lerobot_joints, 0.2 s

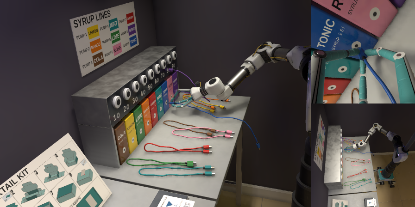R joints 84 57 -116 103 -6 -44 -73, 769 -276 939, 90 1 -44, -44 -1 -90, 11, tips 0 -15 197, 8 5 198, -9 5 198. Torso joints 354. Base. Camera 143 1255 1681, 40 -82 -41, -91 -39 -10
{"j1.pos": 84.4, "j2.pos": 57.1, "j3.pos": -115.9, "j4.pos": 103.1, "j5.pos": -6.0, "j6.pos": -44.0, "j7.pos": -72.7, "grip.pos": 6, "thumb_x.pos": 0.0, "thumb_y.pos": -15.4, "thumb_z.pos": 197.1, "index_x.pos": 8.3, "index_y.pos": 5.2, "index_z.pos": 197.8, "middle_x.pos": -9.5, "middle_y.pos": 5.2, "middle_z.pos": 198.2, "t1.pos": 353.8, "forward.pos": 0.0, "left.pos": 0.0, "turn_left.pos": 0.0}

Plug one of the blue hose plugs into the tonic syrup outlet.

{"j1.pos": 84.5, "j2.pos": 57.0, "j3.pos": -116.0, "j4.pos": 103.1, "j5.pos": -5.9, "j6.pos": -44.2, "j7.pos": -72.9, "grip.pos": 15, "thumb_x.pos": 0.0, "thumb_y.pos": 7.2, "thumb_z.pos": 188.4, "index_x.pos": -22.5, "index_y.pos": -13.1, "index_z.pos": 180.8, "middle_x.pos": 22.3, "middle_y.pos": -12.0, "middle_z.pos": 182.2, "t1.pos": 353.9, "forward.pos": 0.1, "left.pos": 0.0, "turn_left.pos": 0.0}
